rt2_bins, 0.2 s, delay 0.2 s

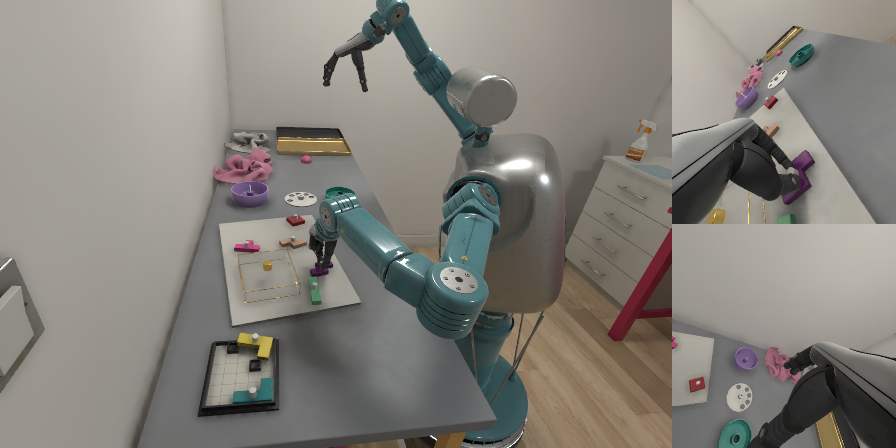R 543 16 407, 0 0 -100, 100 0 0, 96, tips 15 -12 123, 21 106 124, 4 106 125. L 439 336 37, 0 0 -100, -77 64 0, 3, tips 15 -33 124, 16 -58 126, 7 -43 74. Camera 127 1035 584, 32 -81 -50, -91 -41 7

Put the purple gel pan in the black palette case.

0 128 128 128 128 128 128 0 128 128 128 128 128 128 128 128 128 128 128 137 128 128 128 255 128 127 128 128 129 129 128 128 127
